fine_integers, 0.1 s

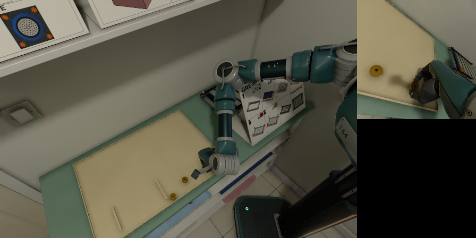R 434 -109 875, 0 0 -100, 41 -91 0, 10, tips 15 28 124, 15 64 125, 7 44 64, -9 41 57, -21 40 52. Base. Camera 479 275 1649, 8 -65 -76, -100 -5 -7
43427,-10861,87489,-30700,-6636,1,1046,1516,2817,12414,1510,6370,12520,677,4355,6426,-945,4122,5680,-2110,4007,5184,0,0,0

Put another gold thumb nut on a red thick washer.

43422,-10854,88050,-30704,-6629,-5,0,1614,3887,12125,1678,5338,12221,676,4456,6271,-999,4172,5628,-2108,4103,5107,-4,-5,-1
